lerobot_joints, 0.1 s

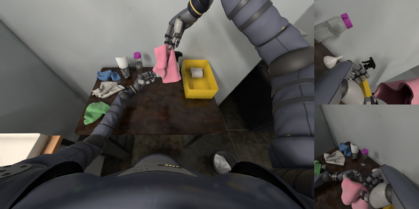R joints 91 30 -65 83 92 -83 41, 574 -52 1055, -35 29 -89, 90 37 -23, 3, tips 18 40 122, 21 59 125, 5 58 124, -12 56 122, -27 57 109. L joints 23 11 -20 68 131 -43 -10, 613 24 846, -4 -96 29, -100 4 0, 44, tips 15 -17 124, 21 -76 125, 4 -76 126, -13 -77 121, -28 -79 109. Torso joints 602. Base. Head 0 57. Camera 120 0 1300, 54 0 -84, 0 -100 0
{"right_j1.pos": 91.1, "right_j2.pos": 29.8, "right_j3.pos": -65.4, "right_j4.pos": 82.9, "right_j5.pos": 91.7, "right_j6.pos": -83.3, "right_j7.pos": 41.4, "right_grip.pos": 4, "right_thumb_x.pos": 17.6, "right_thumb_y.pos": 40.2, "right_thumb_z.pos": 122.3, "right_index_x.pos": 21.1, "right_index_y.pos": 59.1, "right_index_z.pos": 124.7, "right_middle_x.pos": 4.6, "right_middle_y.pos": 58.2, "right_middle_z.pos": 124.1, "right_ring_x.pos": -12.4, "right_ring_y.pos": 55.8, "right_ring_z.pos": 121.6, "right_little_x.pos": -27.2, "right_little_y.pos": 57.2, "right_little_z.pos": 109.3, "left_j1.pos": 23.1, "left_j2.pos": 10.8, "left_j3.pos": -20.4, "left_j4.pos": 68.0, "left_j5.pos": 131.1, "left_j6.pos": -42.7, "left_j7.pos": -9.7, "left_grip.pos": 46, "left_thumb_x.pos": 15.1, "left_thumb_y.pos": -17.4, "left_thumb_z.pos": 124.1, "left_index_x.pos": 21.0, "left_index_y.pos": -76.5, "left_index_z.pos": 125.4, "left_middle_x.pos": 3.7, "left_middle_y.pos": -76.5, "left_middle_z.pos": 125.6, "left_ring_x.pos": -12.7, "left_ring_y.pos": -77.2, "left_ring_z.pos": 121.5, "left_little_x.pos": -27.5, "left_little_y.pos": -79.1, "left_little_z.pos": 109.0, "t1.pos": 602.1, "forward.pos": 0.0, "left.pos": 0.0, "turn_left.pos": 0.0, "pan.pos": 0.1, "tilt.pos": 57.4}

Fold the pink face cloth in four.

{"right_j1.pos": 91.2, "right_j2.pos": 27.3, "right_j3.pos": -64.1, "right_j4.pos": 77.6, "right_j5.pos": 94.9, "right_j6.pos": -85.3, "right_j7.pos": 30.7, "right_grip.pos": 0, "right_thumb_x.pos": 16.6, "right_thumb_y.pos": 47.6, "right_thumb_z.pos": 119.5, "right_index_x.pos": 20.4, "right_index_y.pos": 54.7, "right_index_z.pos": 123.0, "right_middle_x.pos": 3.8, "right_middle_y.pos": 56.8, "right_middle_z.pos": 123.3, "right_ring_x.pos": -12.4, "right_ring_y.pos": 56.7, "right_ring_z.pos": 121.6, "right_little_x.pos": -27.2, "right_little_y.pos": 57.1, "right_little_z.pos": 109.3, "left_j1.pos": 23.6, "left_j2.pos": 8.9, "left_j3.pos": -19.2, "left_j4.pos": 65.2, "left_j5.pos": 132.3, "left_j6.pos": -44.5, "left_j7.pos": -11.5, "left_grip.pos": 46, "left_thumb_x.pos": 15.3, "left_thumb_y.pos": -18.0, "left_thumb_z.pos": 124.3, "left_index_x.pos": 21.0, "left_index_y.pos": -76.8, "left_index_z.pos": 125.4, "left_middle_x.pos": 3.7, "left_middle_y.pos": -76.4, "left_middle_z.pos": 125.6, "left_ring_x.pos": -12.7, "left_ring_y.pos": -77.0, "left_ring_z.pos": 121.5, "left_little_x.pos": -27.5, "left_little_y.pos": -78.9, "left_little_z.pos": 109.0, "t1.pos": 602.2, "forward.pos": 0.0, "left.pos": 0.0, "turn_left.pos": 0.0, "pan.pos": 0.1, "tilt.pos": 57.4}
